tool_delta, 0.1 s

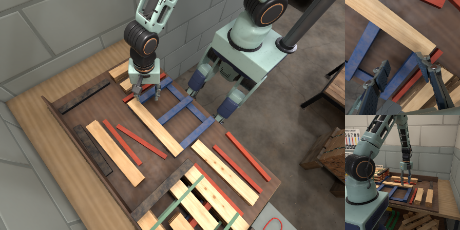R -49 606 359, 0 100 0, -100 0 -6, 59. Base. Camera 1535, 8 91 42, 100 -8 0

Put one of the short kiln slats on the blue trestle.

R474507499500500518500 B500500500
